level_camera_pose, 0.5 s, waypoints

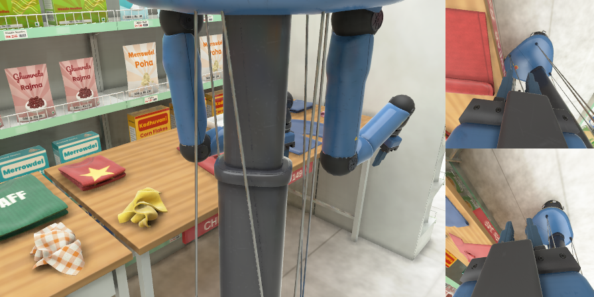R 520 556 1180, -15 94 29, 46 33 -82, 30. L 190 559 1153, 2 100 -2, 49 -3 -87, 30. Base. Camera 1454, -1 40 92, 100 1 0
R630639545485594529546533418030 L548640538502600498549497413030 B500500500

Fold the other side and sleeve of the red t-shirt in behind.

R606637555490597522585520451030 L537637573506599513588501453030
